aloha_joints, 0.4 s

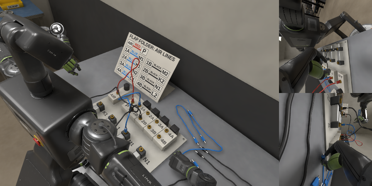R joints 75 102 -115 102 161 -45 -172, 313 -421 7, 68 14 -72, -20 98 0, 0, tips 17 36 124, 17 56 125, 7 45 63, -10 43 56, -22 42 51. L joints 89 87 -82 122 -38 82 52, 291 236 212, 31 -53 -79, 86 50 0, 13, tips 15 -27 124, 15 -67 125, 6 -44 74, -10 -41 66, -21 -39 60. Torso joints 416. Base. Camera -120 -462 826, 58 40 -71, 61 -79 6
[1.548, 1.511, -1.434, 2.131, -0.657, 1.434, 0.902, 0.13, 0.015, -0.027, 0.124, 0.015, -0.067, 0.125, 0.006, -0.044, 0.074, -0.010, -0.041, 0.066, -0.021, -0.039, 0.060, 1.301, 1.784, -2.013, 1.780, 2.809, -0.791, -3.007, 0.00, 0.017, 0.036, 0.124, 0.017, 0.056, 0.125, 0.007, 0.045, 0.063, -0.010, 0.043, 0.056, -0.022, 0.042, 0.051, 0.416, 0.000, 0.000, 0.000]

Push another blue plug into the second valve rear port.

[1.562, 1.512, -1.451, 2.131, -0.657, 1.432, 0.900, 0.13, 0.014, -0.027, 0.124, 0.015, -0.066, 0.125, 0.006, -0.044, 0.074, -0.010, -0.041, 0.066, -0.021, -0.039, 0.060, 1.362, 1.786, -2.064, 1.777, 2.789, -0.794, -2.993, 0.05, 0.017, 0.031, 0.124, 0.016, 0.061, 0.125, 0.007, 0.045, 0.063, -0.011, 0.043, 0.056, -0.022, 0.042, 0.051, 0.417, 0.000, 0.000, 0.000]
